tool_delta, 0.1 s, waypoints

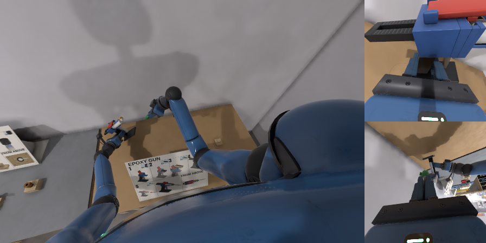R -179 591 457, -63 77 10, -15 1 -99, 8. L -430 803 455, 9 40 91, 91 -41 9, 34. Base. Camera 903, 0 82 57, 100 0 0

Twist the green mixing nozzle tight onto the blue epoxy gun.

R468503521493492494497 L501501499500500500467 B500500500
